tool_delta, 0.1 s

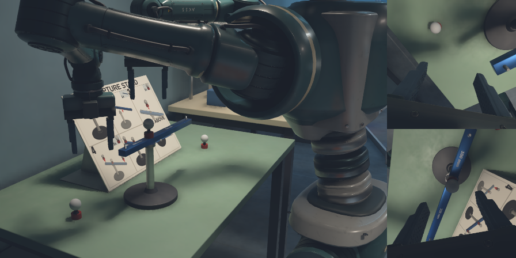R -116 214 1004, 0 100 0, -100 0 -7, 70. L -233 308 868, 1 100 0, 95 -1 30, 70. Base. Camera 507, 0 29 96, 100 0 0

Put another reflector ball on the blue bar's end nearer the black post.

R501499477501500487500 L517478551500501483500 B500500500
